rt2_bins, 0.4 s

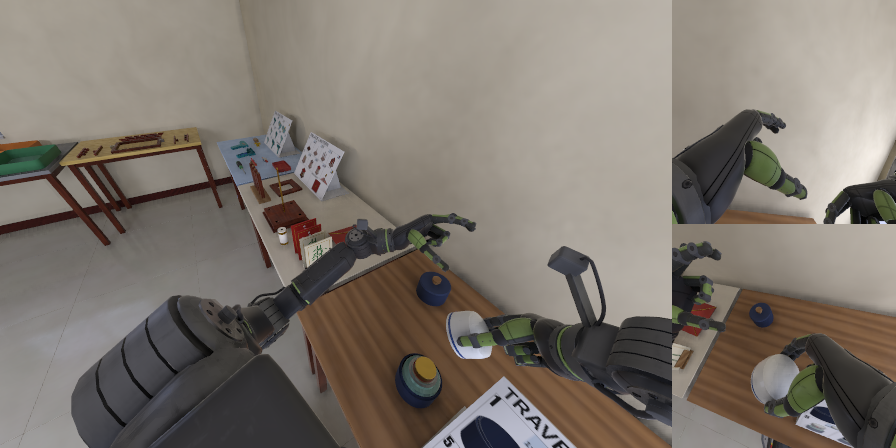R 396 16 298, -20 63 -75, 87 -24 -43, 70, tips 15 2 125, 23 87 126, 6 87 125, -10 42 56, -22 42 51. L 519 121 361, 0 -100 0, -87 0 -50, 94, tips 16 8 124, 24 -101 125, 6 -101 125, -10 -40 66, -21 -39 59. Base. Camera 86 61 695, 56 55 -62, 70 -72 0

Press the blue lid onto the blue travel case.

0 121 145 105 82 106 156 108 128 128 128 128 128 128 128 128 128 128 128 128 128 128 128 128 128 128 128 128 128 4 128 128 128 128 128 128 128 128 128 128 128 128 128 128 128 128 128 128
